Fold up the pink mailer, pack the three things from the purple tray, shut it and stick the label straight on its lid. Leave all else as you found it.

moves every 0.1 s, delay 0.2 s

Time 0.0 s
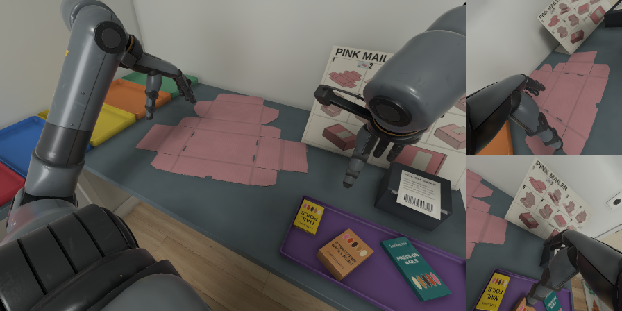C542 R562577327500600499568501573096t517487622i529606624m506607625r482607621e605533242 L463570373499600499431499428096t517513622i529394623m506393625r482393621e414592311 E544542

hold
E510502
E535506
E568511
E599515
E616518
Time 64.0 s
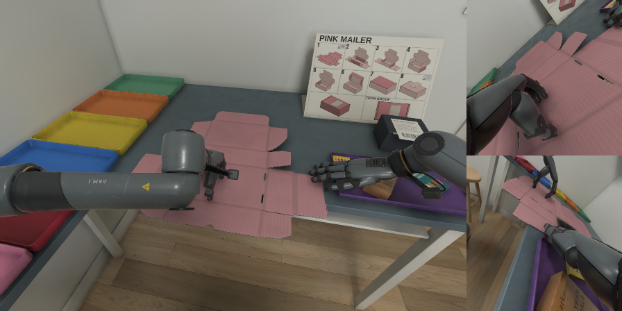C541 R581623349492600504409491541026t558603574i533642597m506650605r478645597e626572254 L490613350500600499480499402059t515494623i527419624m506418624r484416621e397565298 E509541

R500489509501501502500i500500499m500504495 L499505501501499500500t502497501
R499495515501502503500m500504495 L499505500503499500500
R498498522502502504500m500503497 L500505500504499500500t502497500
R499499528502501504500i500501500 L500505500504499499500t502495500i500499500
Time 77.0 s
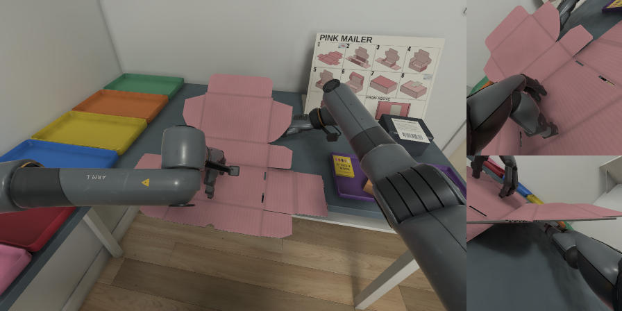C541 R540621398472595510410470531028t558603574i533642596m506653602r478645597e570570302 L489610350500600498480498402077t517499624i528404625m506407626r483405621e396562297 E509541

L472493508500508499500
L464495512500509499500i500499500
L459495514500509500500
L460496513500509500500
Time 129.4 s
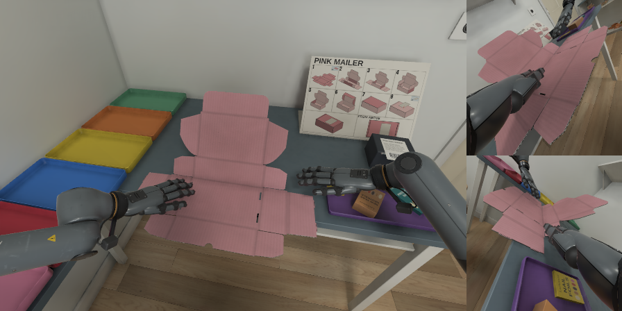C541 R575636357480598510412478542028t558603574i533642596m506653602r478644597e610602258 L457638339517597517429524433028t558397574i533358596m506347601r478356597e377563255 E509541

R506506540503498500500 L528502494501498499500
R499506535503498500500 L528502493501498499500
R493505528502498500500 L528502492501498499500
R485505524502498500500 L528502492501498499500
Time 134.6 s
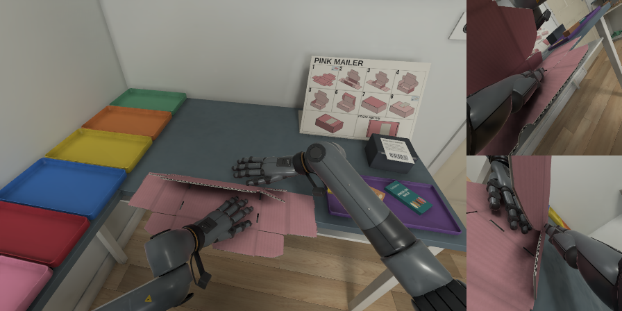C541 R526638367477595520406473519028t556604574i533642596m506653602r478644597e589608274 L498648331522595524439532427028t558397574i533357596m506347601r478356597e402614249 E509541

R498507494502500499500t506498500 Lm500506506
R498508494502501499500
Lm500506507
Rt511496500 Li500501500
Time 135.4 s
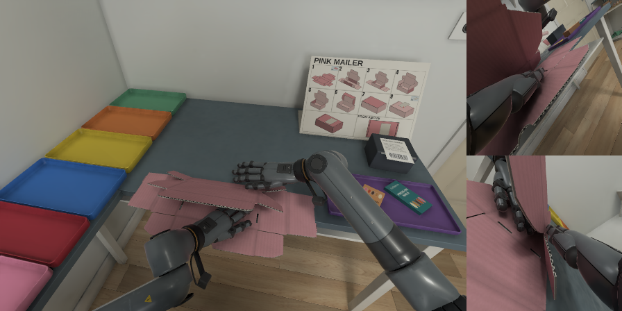C541 R526640365476595522407471521026t552605574i533642596m506653602r478644597e590610270 L498648331522595524439533427028t558397574i533357596m506347602r478356597e402614249 E509541

Rt514494500 Li500500501m500506506
Rt514494500 Li500500501
Rt513495500 Li500500501
Rt514495500
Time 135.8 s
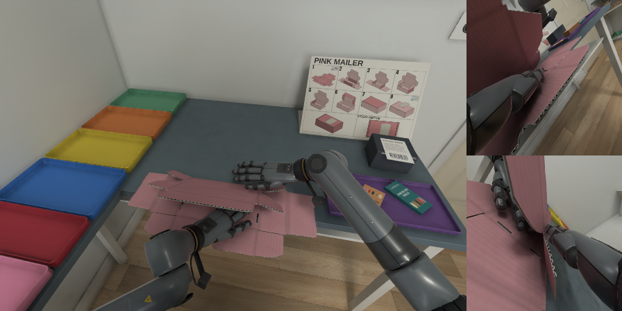C541 R526640365476595522407471522027t553604574i533642596m506653602r478644597e590610270 L498648331522594524439533428028t558397574i533357596m506347602r478356597e402614249 E509541

Rt515494500
Rt514494500
hold
hold
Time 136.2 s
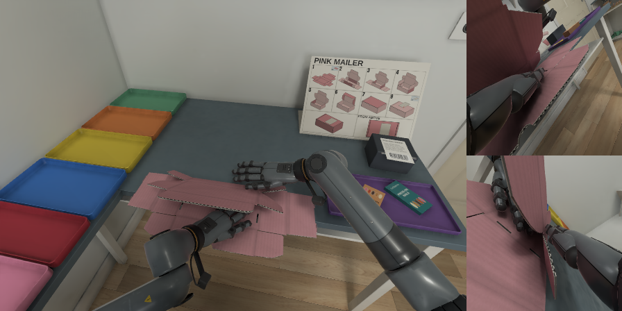C541 R526640365476595522407472522027t554604574i533642596m506653602r478644597e590610270 L498648331522594524439533428028t558397574i533357596m506347602r478356597e402614249 E509541

hold
Rt514495499
Rt513495499
hold
Rt511496500
Lm500505506
Rt508497500 Lr500501503
Rt508498500
Rt507498500 Lm500505505r500501502
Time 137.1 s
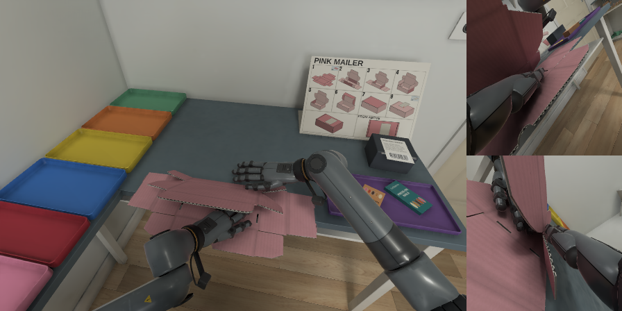C541 R526640365476595522407472522027t554604573i533642596m506653602r478644597e590610270 L498648331522594524439533428028t558397574i533357596m506347602r478356597e402614248 E509541

Rt506498501 Lm500504504r500501501
Rt505499501
Rt504499501 Lm500505505r501500500
Rt503499500 Li500501501
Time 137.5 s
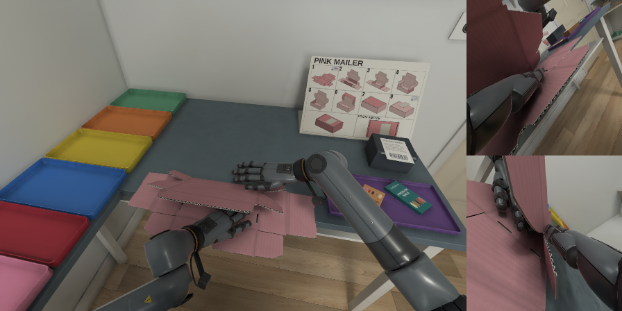C541 R526640365476595522406472521027t552605574i533642596m506653602r478644597e590610270 L498648331522595524439533428029t558397574i533357596m506347601r478356597e401614249 E509541

Rt507497500 Lr500501501
Rt507497500 Li500501500r500500501
Rt507498500 Lm500506506
Rt506499500 Lr500502502
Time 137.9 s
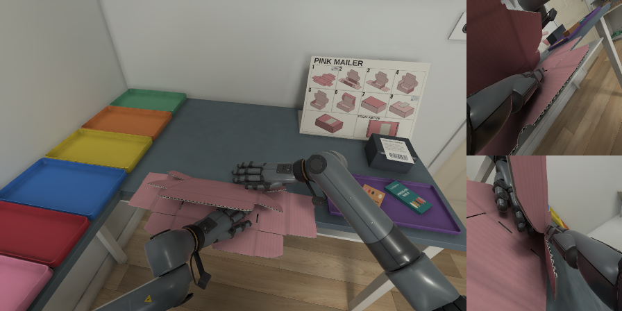C541 R526640365476595522406472521026t550605574i533642596m506653602r478644597e590610270 L498648331522595524439532427028t558397574i533357596m506347601r478355597e402614249 E509541

Lr501505505
R499504500501499498500t505498500 Lm500506507r500501501
Rt506498500 Lm500505506
Lr500500499
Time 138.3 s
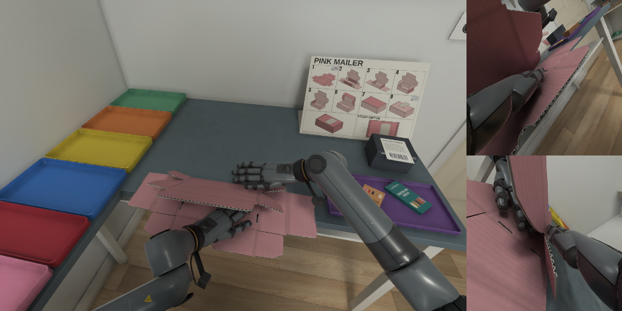C541 R526640365476595522406472521026t550606574i533642596m506653602r478644597e590610270 L498648331522594524439533428028t558397574i533358596m506348602r478357599e401614249 E509541

Lr500500499
Lr500500499
Lr500500498
Lr500500498
Lr500500498
Lm500505505r500500497
hold
Lr501503500
Li500499500m500505506r500501498
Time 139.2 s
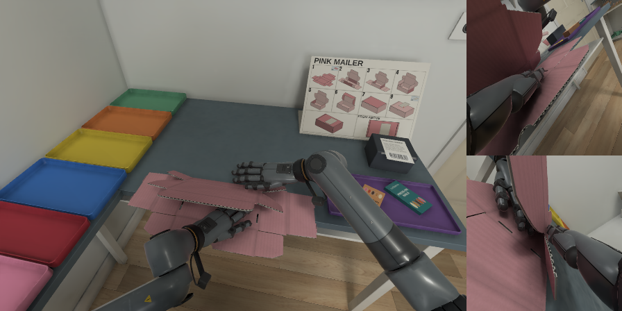C541 R526640365477595522406472521026t550605574i533642596m506653602r478644597e590610270 L498648331522595524439533428028t558397574i533358596m506347601r478356597e402614249 E509541

Rt506498501 Lr500499498
Li500500501r500500499
Lr500500502
Li500501500
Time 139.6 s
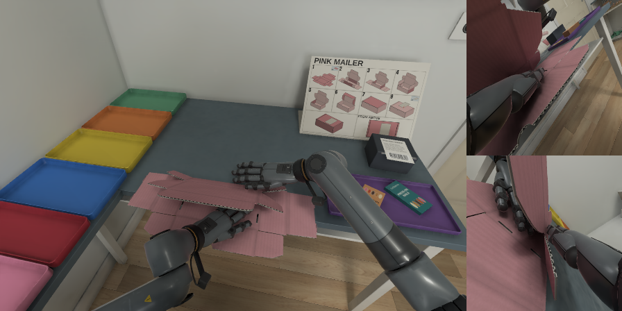C541 R526640365477595522406472521026t550605574i533642596m506653602r478644597e590610270 L498649331522595524439532428029t558397574i533356596m506346601r478356594e401614249 E509541

Rt507497500 Lr500500503
Rt508497500 Li500499499m500505506r500500502
Li500501501r500502503
Rt508498500 Li500501501m500506506r500501501
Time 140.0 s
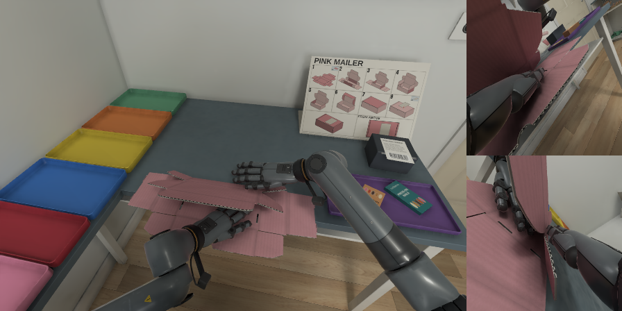C541 R526640365477595522406472520026t550605574i533642596m506653602r478644597e590610270 L498649331522595524439532428029t558397574i533357596m506346601r478356596e401614249 E509541

Lm500507507
Rt507498500 Lr500500501
Lm500506506r500501502
Lr500501501
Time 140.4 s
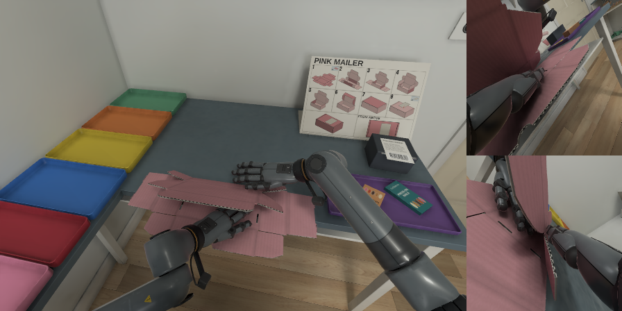C541 R526640365477595522406472521026t551605574i533642596m506653602r478644597e590610270 L498648331522595524439533428028t558397574i533357596m506347601r478356597e401614249 E509541

Lr500500499
Rt506498500 Lr500499500
Lr500501501
hold
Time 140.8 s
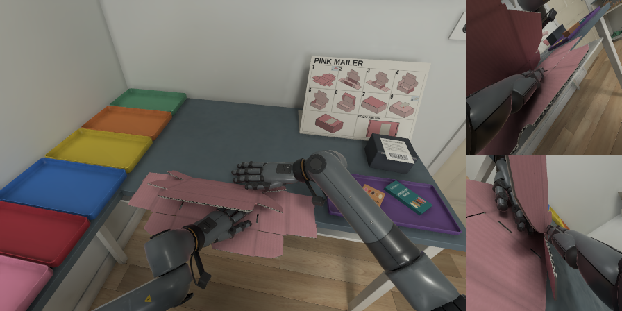C541 R526640365477595522406472521026t550605574i533642596m506653602r478644597e590610270 L498649331522595524439532428028t558397574i533357596m506347601r478355596e402614249 E509541

Rt505499500 Li500501501r500501501
hold
Rt504499500
Li500501502r500501501
Lm500506507
Li500501501
Li500500501
Lr500501502
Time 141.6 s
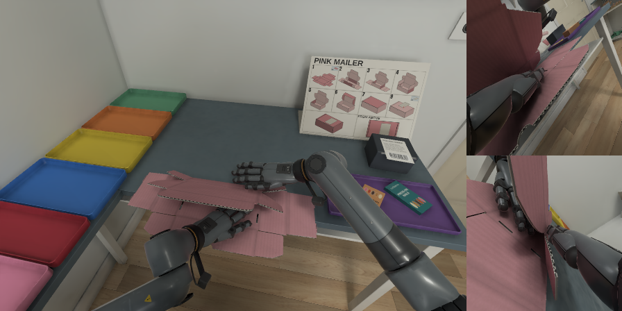C541 R526640365477595522406472520026t549605574i533642596m506653602r478644597e590610270 L498648331522595524439532428028t558397574i533357597m506347601r478356596e401614249 E509541

hold
Rt504499501 Li500500499
Lr500500501
hold
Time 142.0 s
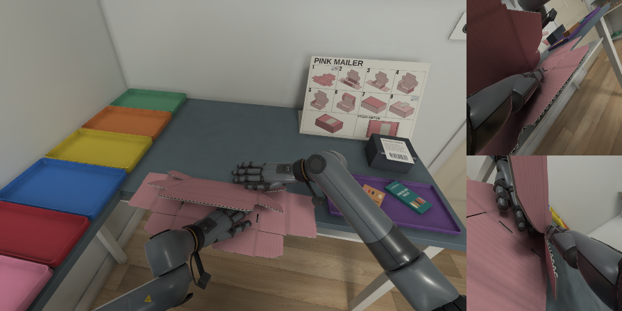C541 R526640365477595522406472520026t549606574i533642596m506653602r478644597e590610270 L498648331522595524439533428028t558397574i533357597m506347601r478356597e401614249 E509541

Rt504499500 Li500500501
R500504500 Li500500501
Rt505498500 Lr500501501
Rt506498500 Lr500501500
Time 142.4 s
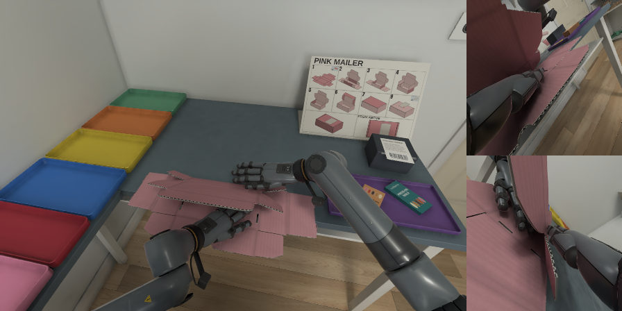C541 R526640365477595522406472520025t549606574i533642596m506653602r478644597e590610270 L498648331522595524439533428029t558397574i533356596m506347601r478356597e402614249 E509541

Rt507498500 Lr500501501
Li500500499m500506506r500500499
hold
Li500499498r500499498
Li500499497m500505505r500499498
Rt507498500 Li500499497r500499497
Li500499496r500499497
Lr500499496
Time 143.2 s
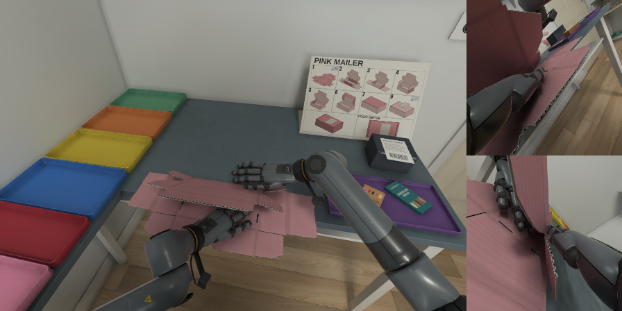C541 R526640365477595522406472521026t549606574i533642596m506653602r478644597e590610270 L498648331522594524439533428027t558397574i533358598m506348602r478357599e402614249 E509541

Lm500505505r500499496
Li500500499r500500497
Rt508497500 Li500501503r500499500
Li500501503
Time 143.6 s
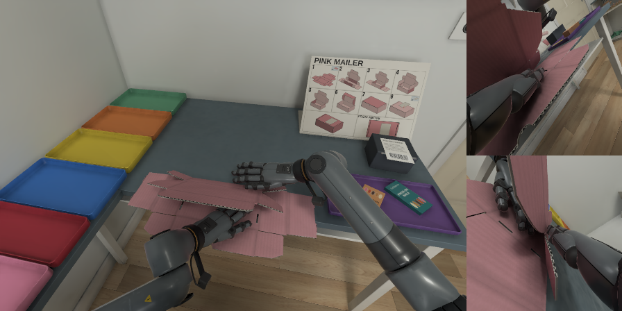C541 R526640365477595522406472521026t549606574i533642596m506653602r478644597e590610270 L498649331522595524439532428028t558397574i533358594m506347600r478355594e402614249 E509541

Li500500501m500506507r500499501
Rt507498501 Li500501502m500507507r500501503
Li500501501
Rt505499501 Li500501501
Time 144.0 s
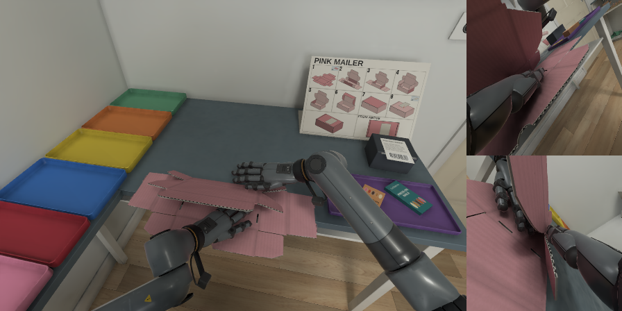C541 R526640365477595522406472521026t550605574i533642596m506653602r478644597e590610270 L498649331522595524439532428029t558397574i533357596m506347600r478354595e402614249 E509541

Lm500507508
Lm500507508r500503503
Rt506498500 Li500501501
Rt507498500 Li500501502
Rt508497500 Lm500506507r500499499
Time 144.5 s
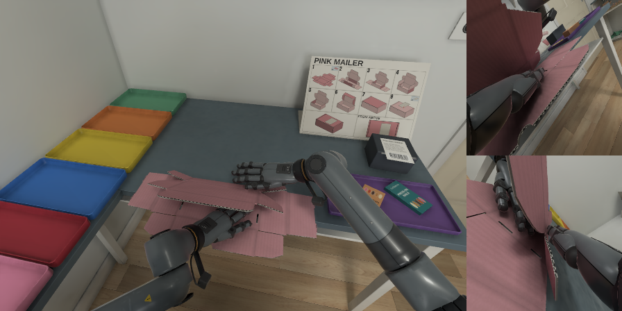C541 R526640365477595522406472521025t549606574i533642596m506653602r478644597e590610270 L498648331522595524439532428028t558397574i533358596m506347601r478356597e402614249 E509541

Li500500501r500500499
Rt509497500 Lr500500499
Li500500499r500501500
Lm500505506r500501501
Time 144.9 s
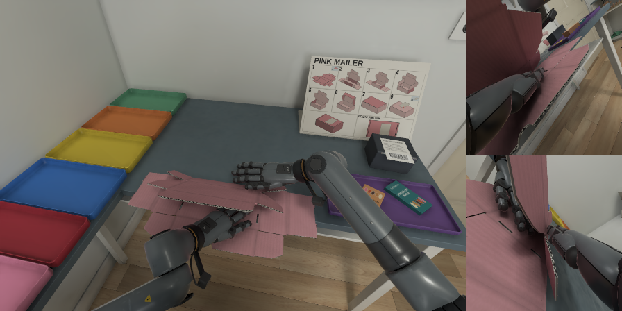C541 R526640365477595522406472521026t550605574i533642596m506653602r478644597e590610270 L498648331522595524439533428028t558397574i533357597m506347601r478355597e402614249 E509541

Rt508498500 Lr500500501
hold
Lm500506506
Lm500506506
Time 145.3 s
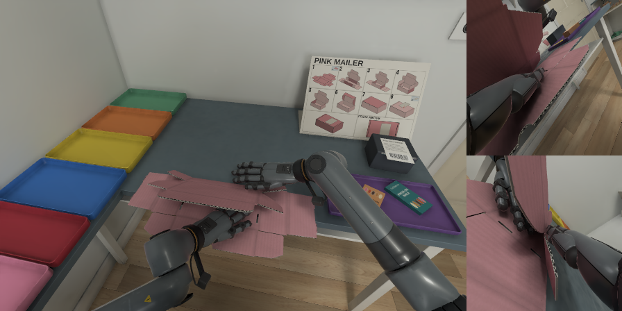C541 R526640365477595522406472521026t550605574i533642596m506653602r478644597e590610270 L498648331522594524439533428028t558397574i533358598m506347602r478355596e402614249 E509541

R499505498
R499507497 Li500499498m500505505
R498507497502499498500t509497500 Li500499498m500506505
R498508497 Li500499497
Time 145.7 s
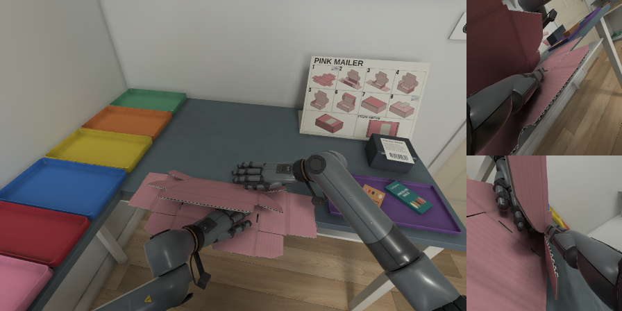C541 R526640364477595522406472521025t550606574i533642596m506653602r478644597e590610270 L498648331522594524439533428028t558397574i533358598m506347602r478355597e401614249 E509541

R498509496t511497500 Li500499497
R498509496 Li500499497r500500499
Rt512496500 Li500499496m500505505
R498508498502499497500 Li500498495r500501500
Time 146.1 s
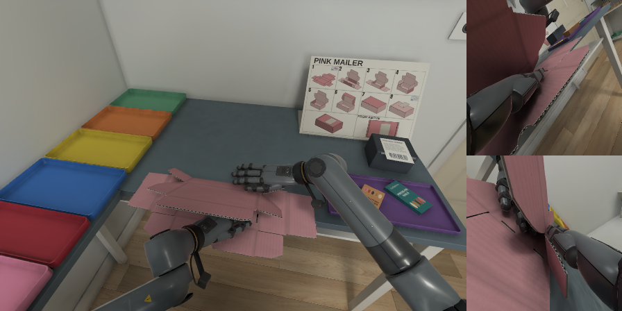C541 R526641364476594523406471521025t548606574i533642596m506653602r478644597e590611269 L498648331522595524439533428028t558397574i533358598m506348601r478355597e401614249 E509541

Rt513495500 Li500498494r500501501
Rt516494500 Li500499498m500504506
Li500499501
Rt517494500 Li500499501m500506507r500501502
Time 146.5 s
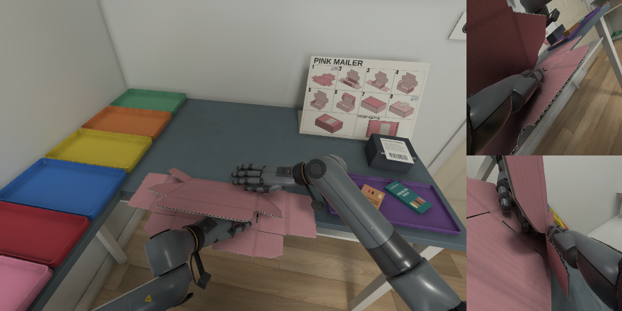C541 R526641364476594523407471521026t548606573i533642596m506653602r478644597e590611269 L498649331522595524439532427029t558397574i534356592m506347600r478355596e401614249 E509541

Rt514496500 Li500502503m500507507
Li500503503m500507507
Rt513496500
Lm500507507
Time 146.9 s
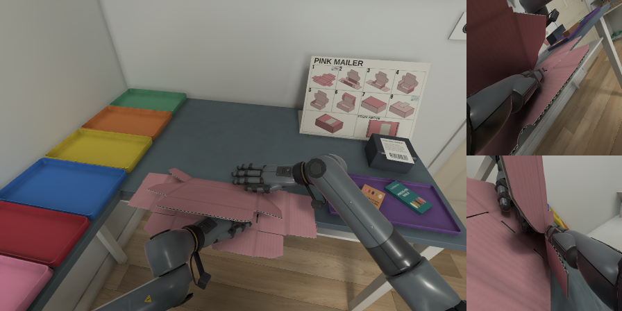C541 R526641364476594523407471521026t549605573i533642596m506653602r478644597e590611269 L498649331522595524439532428029t558397574i533356595m506347601r478355596e401614249 E509541

Rt512496501
hold
Rt511497501 Lm500507508
Rt511497501
Rt512496500 Lr500501502
Rt511496500
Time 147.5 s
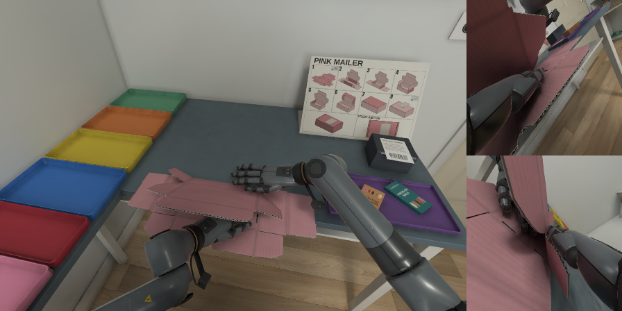C541 R526641364476594523407471521025t548606574i533642596m506653602r478644597e590611269 L498648331522595524439532428028t558397574i533357596m506347601r478355597e401614249 E509541

Rt512496500 Lr500501501
Rt514495500 Lr500503503
Rt513496500
Rt514495500 Lr500501500
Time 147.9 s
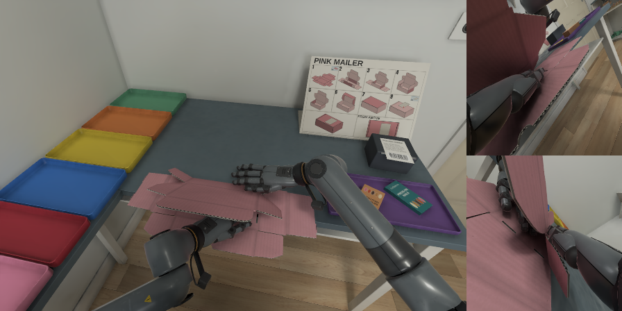C541 R526641364476594523407471521026t548606574i533642596m506653602r478644597e590611269 L498648331522595524439533428028t558397574i533358596m506347602r478356597e401614249 E509541

Rt512497500
Rt512496500 Lm500506507
Rt510497501 Lr500501501
Rt511496500 Lm500506506r500500501
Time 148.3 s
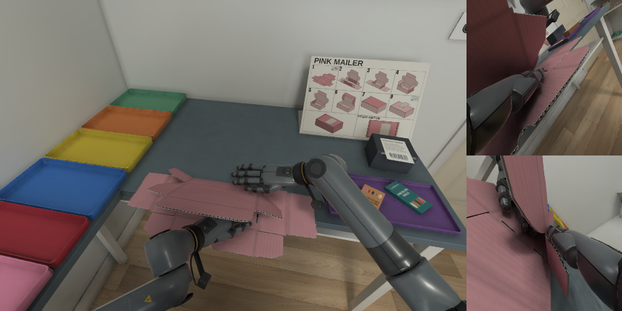C541 R526641364476594523407471521026t548606573i533642596m506653602r478644597e590611269 L498648331522595524439533428028t558397574i533358596m506347602r478356597e401614249 E509541

Rt510497501
Lr500501502
Rt509498501 Lr500501501
Rt510497500 Lm500507507
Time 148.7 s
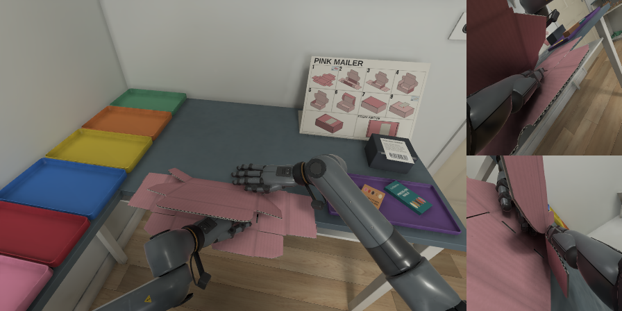C541 R526641364476594523406471521026t548605574i533642596m506653602r478644597e590611269 L498648331522595524439533428028t558397574i533358596m506347601r478356597e401614249 E509541

Rt509497500
Rt510497500
hold
Rt511497500
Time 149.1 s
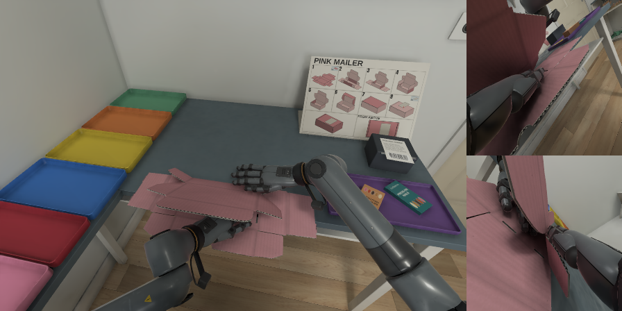C541 R526641363476594523406471521026t547606574i533642596m506653602r478644597e590611269 L498648331522595524439533428028t558397574i533358596m506347601r478356597e401614249 E509541

Rt509497500
Rt510497500
R499507499t509498501 Lm500506507
R500503502500499497500t510497501
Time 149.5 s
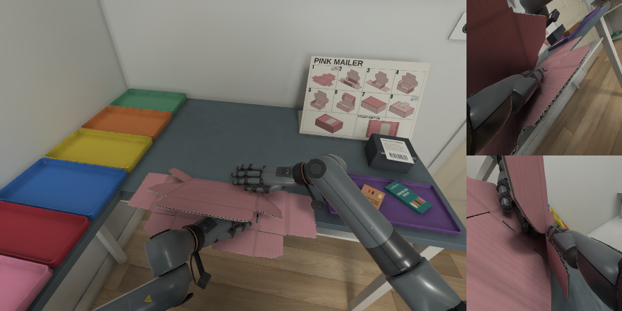C541 R526641364476594523406471521026t548606573i533642596m506653602r478644597e590611269 L498648331522595524439533428028t558397574i533358596m506347601r478356597e402614249 E509541

R501498506499498498500t508498501
R502494510499497499500t508497500
R504491513498497499500t507497500 Lm500506506
R505491516497497499500
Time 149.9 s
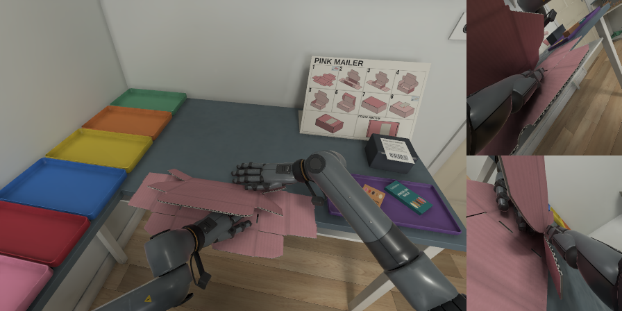C541 R526640366476595520406472519026t552605574i533642596m506653602r478644597e590609272 L498648331522595524439533428028t558397574i533358596m506347601r478356597e402614249 E509541

R506491519497498500500
R507494520t505499500 Lm500507507
R508497520499500500500t499501500 Li500499500
R509500520498501500500 Li500500501
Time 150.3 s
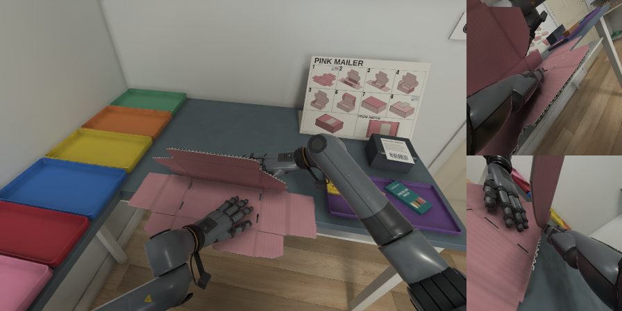C541 R529636373476596516405474518029t557603574i533642596m506653602r478644597e587603280 L498648331522595524439532428028t558397574i533358596m506347601r478356597e402614249 E509541

R510502521498503500500t499501500 Li500500501
R511506520499503501500
R511509519499503501500
R511510517499503500500
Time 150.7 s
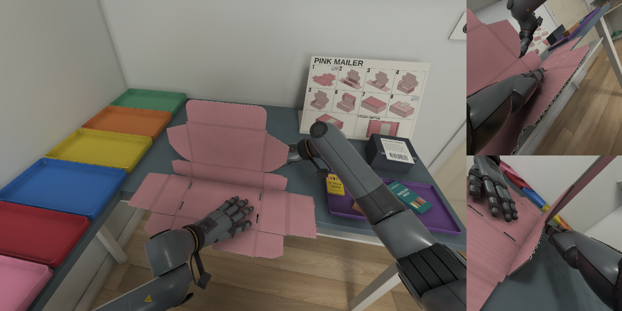C541 R533637381476596513406473521028t558603574i533642596m506653602r478644597e583597287 L498648331522595524439532428028t558397574i533357596m506347601r478356597e402614249 E509541

R510510514500503500500t501500500 Li500499499
R511511512501503500500
R511512511501503500500t501500500 Li500500499
R509513509500502500500 Li500500499
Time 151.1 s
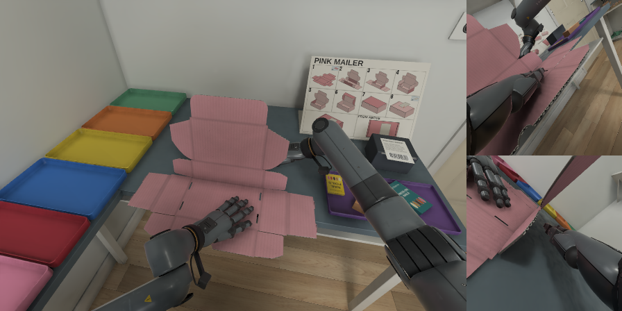C541 R538641388476596514407473525029t559603574i533642596m506653602r478644597e579593292 L498648331522595524439533428029t558397574i533356595m506347601r478356597e402614249 E509541

R508512507500502500500 Li500501500
R505507504 Li500501501
Rt499500500
Li500500501
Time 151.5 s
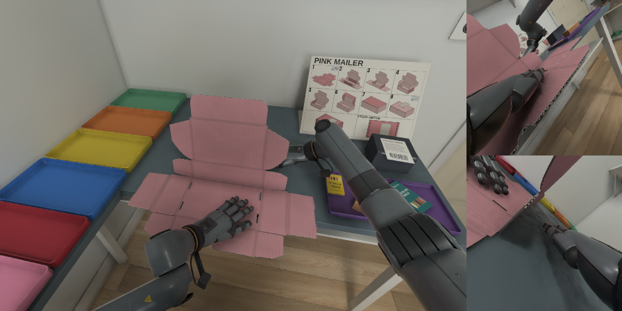C541 R541646391476596515408472528028t559603574i533642596m506653602r478644597e576589294 L498648331522595524439533428028t558397574i533357596m506347601r478356597e402614249 E509541

hold
R500501501 Lr500501502
hold
hold
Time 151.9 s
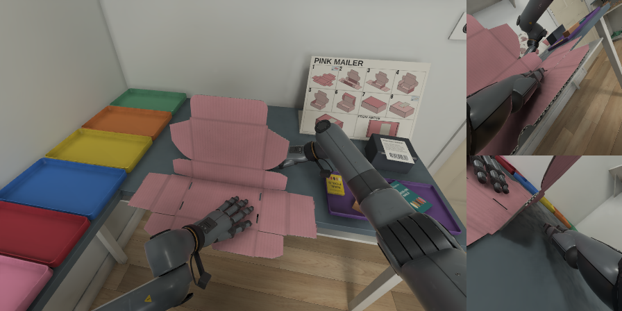C541 R541646391476596515408473528028t558603574i533642596m506653602r478644597e575589295 L498648331522595524439532428028t558397574i533357596m506347601r478356597e402614249 E509541

Lr501504504
Lr501505504
Lr501504503
Lm500506507r500501500
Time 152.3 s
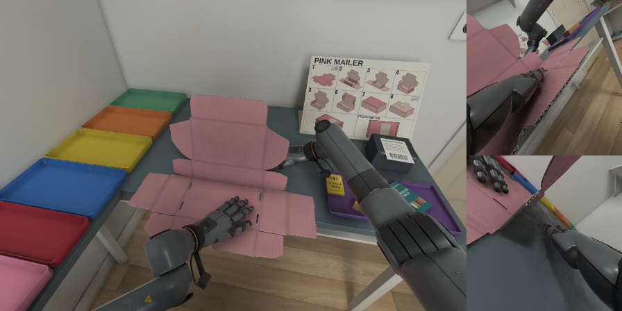C541 R541646391476596515408473528028t558603574i533642596m506653602r478644597e575589295 L498648331522595524439533428028t558397574i533357596m506347601r478356598e402614249 E509541

Lr500501501
Lr500500501
Lr500500501
Lr500501501
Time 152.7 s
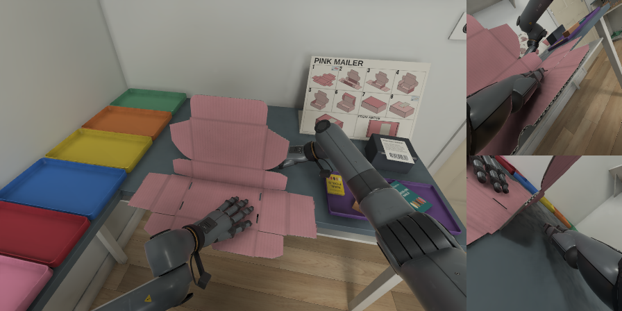C541 R541646391476596515408473528028t558603574i533642596m506653602r478644597e575589295 L498648331522595524439533428028t558397574i533357596m506347601r478356597e402614249 E509541

Li500499499
Li500501500
Li500501500
Lr500502502
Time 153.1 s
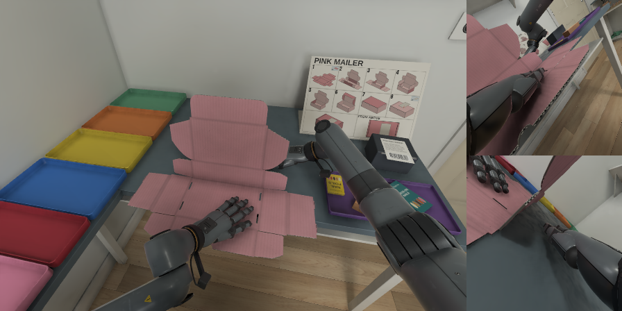C541 R541646391476596515408473528028t558603574i533642596m506653602r478644597e575589295 L498648331522595524439533428029t558397574i533357596m506347601r478356597e402614249 E509541

hold
hold
Lr501502503
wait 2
Lr500501501
Lm500506506
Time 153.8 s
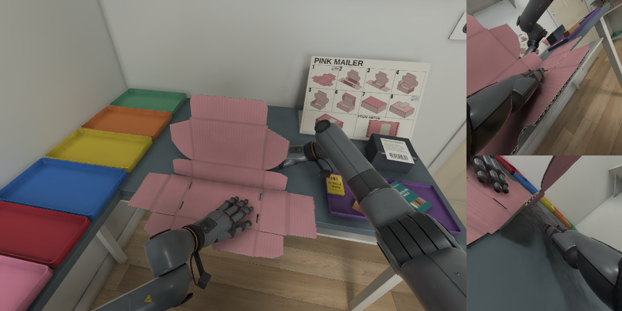C541 R541646391476596515408473528028t558603574i533642596m506653602r478644597e575589295 L498648331522595524439533428028t558397574i533357596m506347601r478356597e402614249 E509541

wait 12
Lr500501501
hold
hold
hold
hold
Lm500506507
R503500499
R514499491499502500500
R526499483498503499500
R529499478497504499500
R526498477497504500500
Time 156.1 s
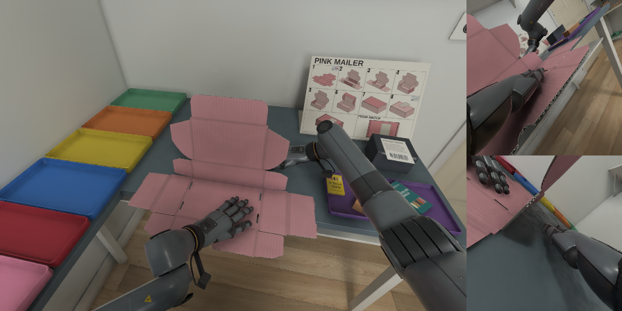C541 R545646388477596514408473530028t558603574i533642596m506653602r478644597e583594289 L498648331522595524439533428028t558397574i533357596m506347601r478356597e402614249 E509541

R523499475497504500500
R521499473497506500500
R517501468497507500500e528514463
R512502466497506500500e525513462
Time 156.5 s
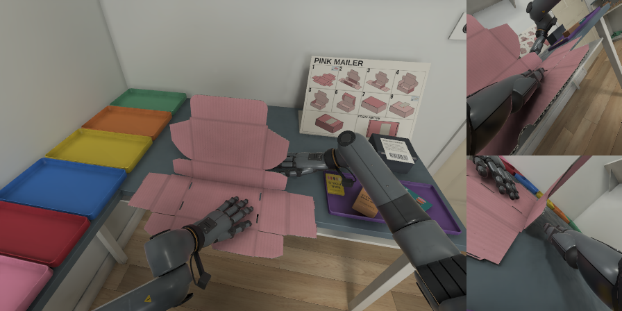C541 R556644377479597512410475537028t558603574i533642596m506653602r478644597e594602276 L498648331522595524439533428028t558397574i533357596m506347601r478356597e402614249 E509541

R506501471498505500500
R501500478499504500500 Lm500507506
R499499481499504499500
R499499480499505499500 Lm500506506
